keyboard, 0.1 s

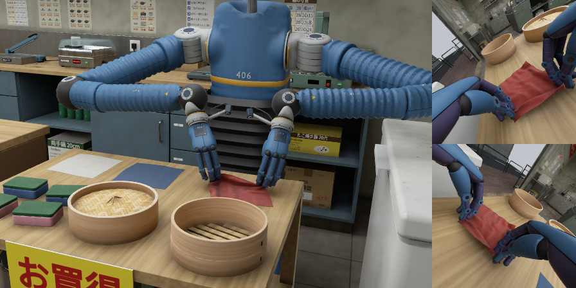R 10 453 1157, 22 98 2, 8 1 -100, 0, tips 15 36 144, 24 47 143, 6 46 143, -10 42 137. L 144 455 1129, -22 98 2, 8 0 100, 0, tips 15 -36 144, 23 -47 142, 5 -48 142, -10 -43 137. Camera 1229, 1 30 96, 100 -3 0

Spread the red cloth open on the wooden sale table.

R> f4 w4 i1 thumb 0 -1 0 index 0 2 0 middle 0 1 0 L> f3 w3 i1 thumb 0 1 0 index 1 -1 0 middle -1 -1 1 ring 0 -1 0
